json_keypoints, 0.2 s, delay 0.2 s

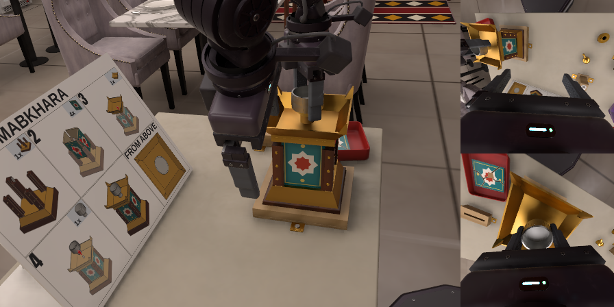R 419 76 955, -1 0 -100, -53 85 1, 54. L 429 332 1025, 1 -41 -91, -2 91 -41, 110. Camera 297 763 1296, 31 -79 -53, -94 -32 -8
{"right": {"points": [419.5, 75.2, 1074.7, 438.5, 44.4, 954.5, 399.3, 106.8, 954.9]}, "left": {"points": [427.3, 380.4, 1134.4, 427.3, 391.0, 998.4, 430.5, 272.3, 1051.2]}}

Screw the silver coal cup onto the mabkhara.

{"right": {"points": [419.8, 75.7, 1074.5, 442.7, 38.4, 954.3, 395.5, 113.4, 954.7]}, "left": {"points": [427.6, 380.3, 1134.3, 427.6, 391.0, 998.3, 430.7, 272.3, 1051.1]}}
